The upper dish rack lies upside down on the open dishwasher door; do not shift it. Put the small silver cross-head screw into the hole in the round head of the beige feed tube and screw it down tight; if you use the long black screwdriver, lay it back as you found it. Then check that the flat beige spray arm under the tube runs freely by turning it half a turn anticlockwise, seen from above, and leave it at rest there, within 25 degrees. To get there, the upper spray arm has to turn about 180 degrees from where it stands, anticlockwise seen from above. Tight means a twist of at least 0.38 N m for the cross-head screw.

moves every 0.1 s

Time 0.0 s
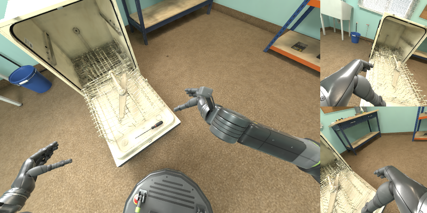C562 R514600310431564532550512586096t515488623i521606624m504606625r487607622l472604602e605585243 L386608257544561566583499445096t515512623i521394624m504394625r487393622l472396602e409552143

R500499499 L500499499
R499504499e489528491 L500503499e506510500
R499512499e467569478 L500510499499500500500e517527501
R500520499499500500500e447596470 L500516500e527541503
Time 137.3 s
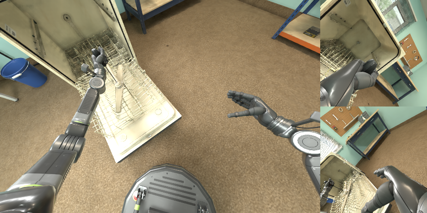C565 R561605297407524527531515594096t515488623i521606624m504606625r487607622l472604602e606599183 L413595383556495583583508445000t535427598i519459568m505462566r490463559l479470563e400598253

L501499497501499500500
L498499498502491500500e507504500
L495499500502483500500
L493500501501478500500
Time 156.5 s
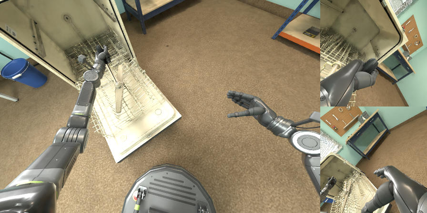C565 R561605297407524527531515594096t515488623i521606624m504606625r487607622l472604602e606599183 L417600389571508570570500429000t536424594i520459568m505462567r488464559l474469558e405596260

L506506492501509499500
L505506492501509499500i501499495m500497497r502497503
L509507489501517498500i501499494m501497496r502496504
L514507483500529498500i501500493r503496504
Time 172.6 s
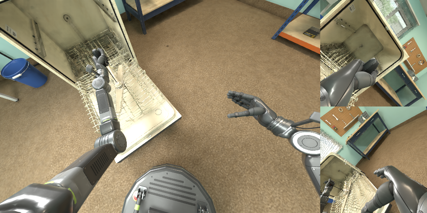C565 R561605297407524527531515594096t515488623i521606624m504606625r487607622l472604602e606599183 L413597384549495587587509451000t537424594i520460567m505463565r489460563l473468557e437609258

L508505493500521499500i500498496m500496499r501502495
L508505490501527499500i500499495m500495500r502502495
L509505488501528499500i500499493m500495500r502501494
L508504487501529499500i501500493r502500493
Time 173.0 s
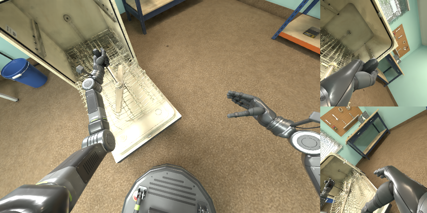C565 R561605297407524527531515594096t515488623i521606624m504606625r487607622l472604602e606599183 L418597380577496564564509424000t537424594i520459568m505461568r491463560l473468557e425607258

L507504487501529499500m500497497r501499492
L505504487501529498500i502500493m500498495r499499493
L504503487500527498500
L502503490501518499500
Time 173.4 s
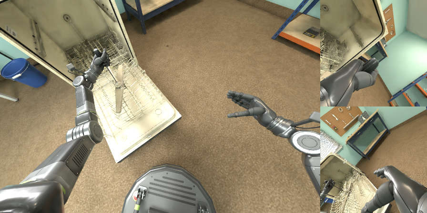C565 R561605297407524527531515594096t515488623i521606624m504606625r487607622l472604602e606599183 L421597374595495532532508406000t537424594i520460568m506461567r491465554l473468557e415598265

L500503494501508499500
hold
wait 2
L500502498
L500500498
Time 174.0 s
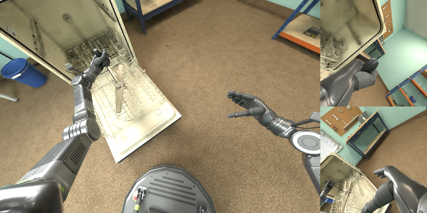C565 R561605297407524527531515594096t515488623i521606624m504606625r487607622l472604602e606598183 L421597374596495529529508405000t537424594i520460568m506461567r491465554l473468557e413595267

L500499498
L500498499501498499500
L498498504501489499500
L496499509501480500500
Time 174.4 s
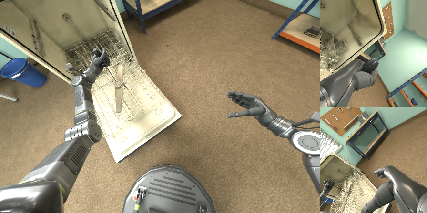C565 R561605297407524527531515594096t515488623i521606624m504606625r487607622l472604602e606598182 L420596374594494534535508407000t537424594i520460567m506461567r491465554l473468557e415598264

L495499510501474500500
L494498510501472500500
L492498509501472500500e525517486
L491498508501472500500e526512491
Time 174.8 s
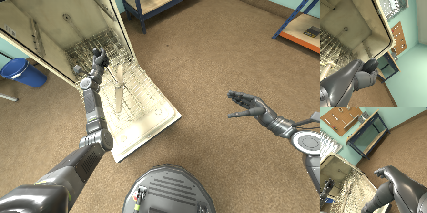C565 R561605297407524527531515594096t515488623i521606624m504606625r487607622l472604602e606598182 L417596380575495566567508426000t537424594i520460567m505461567r491465554l473468557e424606257

L490499507501472500500
L491498506501474500500
L494498503500483500500
hold
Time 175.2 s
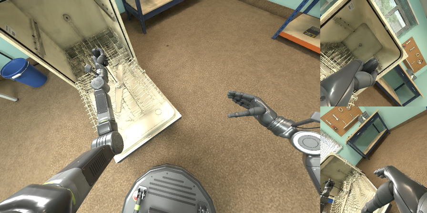C565 R561605297407524527531515594096t515488623i521606624m504606625r487607622l472604602e606598182 L412596384549495587587509452000t537424594i520460567m505461567r491465554l473468557e435609257

hold
L500498498501500499500
hold
hold
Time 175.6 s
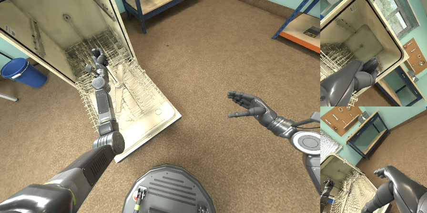C565 R561605297407524527531515594096t515488623i521606624m504606625r487607622l472604602e606598182 L412596383547494588588508453000t537424594i520460567m505461567r491465554l473468557e435609256

hold
L495499501500487500500
L489499503500475500500
L488499503500468500500e526492512
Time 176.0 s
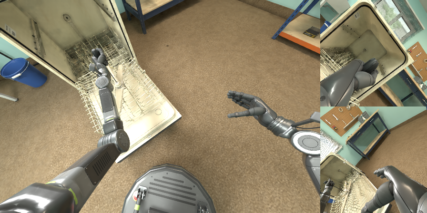C565 R561605297407524527531515594096t515488623i521606624m504606625r487607622l472604602e606598183 L409597385533494594594509468000t537424594i520460567m505461567r491465554l473468557e443608259

L485499502501467500500e513490514
L484500500501467499500e510486519
L485500498501467499500e511480526
L486500496501467499500e507473531
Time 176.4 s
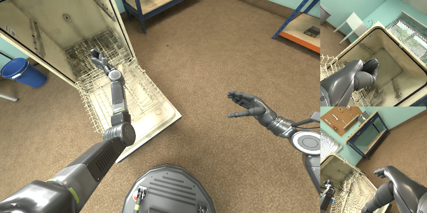C565 R561605297407524527531515594096t515488623i521606624m504606625r487607622l472604602e606598183 L401596386489494599599508512000t537424594i520460567m505462566r491465553l473468557e448602266

L487500495501469500500
L492503496501479500500
L498506498501493500500i500498496r499498505
L505507500500511499500i500499495
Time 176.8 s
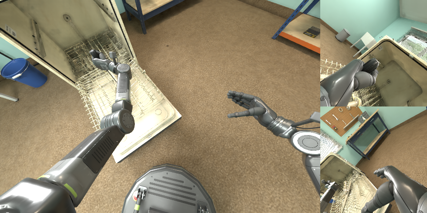C565 R561605297407524527531515594096t515488623i521606624m504606625r487607622l472604602e606598183 L397597385462494592592509539000t537424594i520460568m505462567r491464554l473468557e448594275

L511507502500527499500i500500493m500498495r499497505
L516507501501535499500r499496504
L518506499502537499500m500499494r499494503
L518506496502537499500i502500492m499499493r499494503
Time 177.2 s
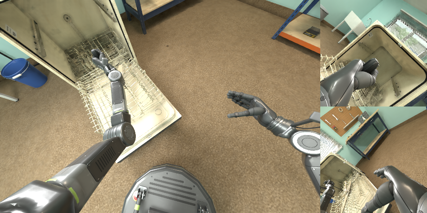C565 R561605297407524527531515594096t515488623i521606624m504606625r487607622l472604602e606599183 L404597387503495600600509498000t537424594i520460568m506462566r490463561l473468557e447604264

L516505494502536499500
L513504493502531499500
L511503493501525499500i500498496m500497498r501501496
L510503492501521499500i500499494m501496498r501501494
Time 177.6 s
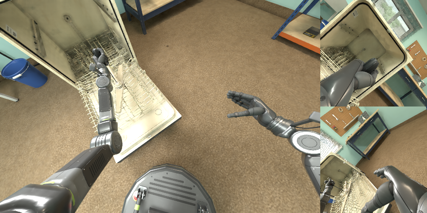C565 R561605297407524527531515594096t515488623i521606624m504606625r487607622l472604602e606599183 L411597386543495590590509457000t537424594i520459568m505462566r490461562l473468557e429608257

L511503490501520498500i500500493m501496498r502501494
L509503487501521498500r501499493l499500499e402452495
L509503487501522498500i501500492m500498496r501499492l499499499e425444505
L507503487501522499500i502500492m499498495r500498493e447445512
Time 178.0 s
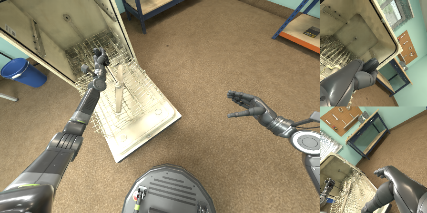C565 R561605297407524527531515594096t515488623i521606624m504606625r487607622l472604602e606598183 L416597383565495576576509435000t537424593i520459568m506461567r491464558l472468556e395594255

L506504487501524499500e466451516
L506505487501527499500e482459520
L505506487500529499500e496469524
L504506486500530499500
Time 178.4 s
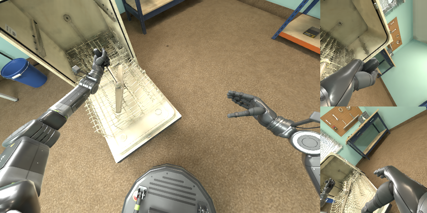C565 R561605297407524527531515594096t515488623i521606624m504606625r487607622l472604602e606599183 L419597378586494550550509414000t537424593i520459568m505461567r491464555l472468556e386577261

L503506485500529499500
L502506486500527500500
L502506489500519500500
hold
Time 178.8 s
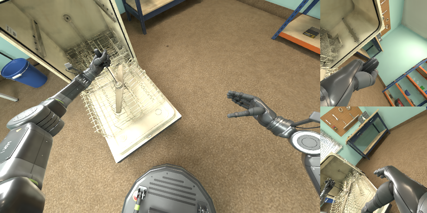C565 R561605297407524527531515594096t515488623i521606624m504606625r487607622l472604602e606599183 L421597373598495519520508402000t537424593i521459568m505461567r491464555l472468556e392572271

hold
hold
hold
L499503497
L499500496
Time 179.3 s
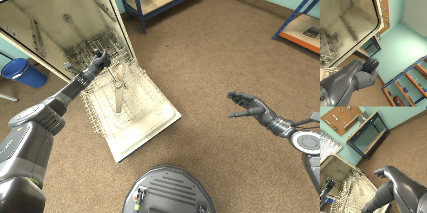C565 R561605297407524527531515594096t515488623i521606624m504606625r487607622l472604602e606599183 L421597372598495518518508402000t537424593i521459568m505461567r491464555l472468556e393572272

L499499497
L499498498501499499500
L498498502501490499500
L497498507501480500500
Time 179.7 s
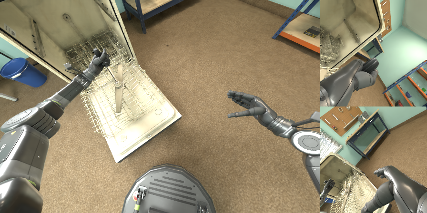C565 R561605297407524527531515594096t515488623i521606624m504606625r487607622l472604602e606598182 L421597373596494527528508404000t537424593i520459568m505462567r491464554l472468556e389572268

L496498509501474500500
L495498510501473500500
L495499509501473500500e503528481
L496499508500476501500e511531485
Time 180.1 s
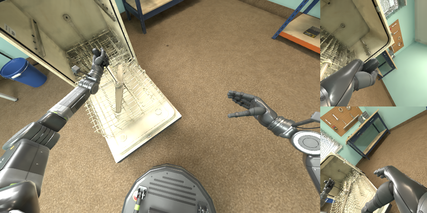C565 R561605297407524527531515594096t515488623i521606624m504606625r487607622l472604602e607598182 L418596379579494561561508421000t537424593i520459568m505462566r491464554l472467556e385579258

L496499506500480501500e519534487
L496498505501482500500e528538489
L495498504501483500500e538542491
L495498504500483500500i500498495m500498497r499498505e546541494
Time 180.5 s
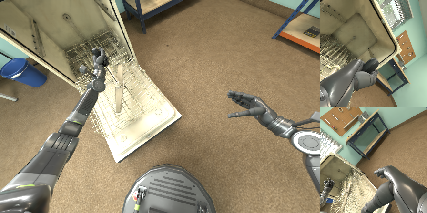C565 R561605297407524527531515594096t515488623i521606624m504606625r487607622l472604602e607598182 L415596382562494578579508439000t537424593i520459568m505462566r491464554l472467556e395594253

L494499503500483500500i500499495m500497497r498498505e548533497
L494499502500483500500i500500493m501497496r497498505e539522502
L493500503500483500500m501498495r498496505
L493500504500482500500i501500493r499495504
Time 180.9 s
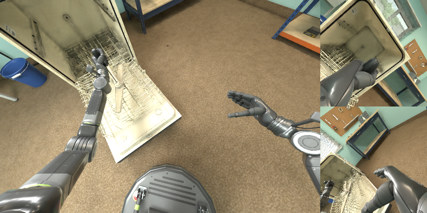C565 R561605297407524527531515594096t515488623i521606624m504606625r487607622l472604602e606598182 L411597384542494590591508458000t537424593i520460568m506462566r489463561l472467556e410604252

L490499504500476500500i502500492m500498494r500494502
L486499504500468500500
L484500502500464500500
L483500500500463500500
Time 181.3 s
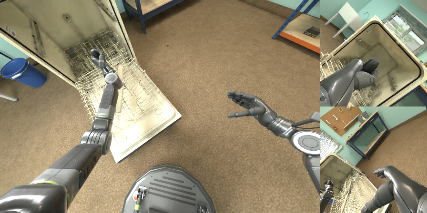C565 R561605297407524527531515594096t515488623i521606624m504606625r487607622l472604602e606598182 L404597385500494600600508500000t537424594i520460567m506462566r489460563l472467556e423605259

L484501497500462500500i500498496m500497498r501502495
L485501496501463500500i500499495m499496498r502502495
L492500496501475500500i501499494r503501494
Li501500493r503499493
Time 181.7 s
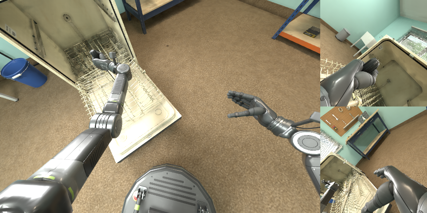C565 R561605297407524527531515594096t515488623i521606624m504606625r487607622l472604602e606598182 L397597384461494592591509540000t537424593i520460568m505462567r491463560l472467557e436595274

Li502500492r501498493
L500500498r499498493
hold
hold
